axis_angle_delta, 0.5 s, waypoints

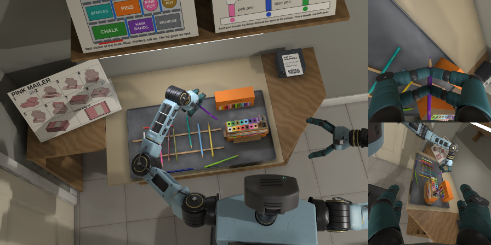R 356 -181 318, 15 88 -44, 87 10 49, 112, tips 19 -66 131, 19 66 131, -19 66 131, -19 -66 131. L 582 270 115, 26 -30 -92, 72 -57 39, 0, tips 19 7 108, 19 -7 108, -19 -7 108, -19 7 108. Base. Camera -169 115 1729, 38 12 -92, 6 -99 -10

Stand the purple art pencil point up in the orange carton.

right position: 0.0 0.0 0.0; rotation: -0.84 0.07 -0.55 0.1; index: 0.0 0.0 0.0; middle: 0.0 0.0 0.0; ring: 0.0 0.0 -0.1
left position: -2.4 -8.5 5.9; rotation: -0.14 -0.62 -0.77 41.4; thumb: 0.0 -0.5 -0.4; index: 0.0 0.8 -0.6; middle: 0.0 0.8 -0.6; ring: 0.0 -0.8 -0.6
base: 0.0 0.0 0.0
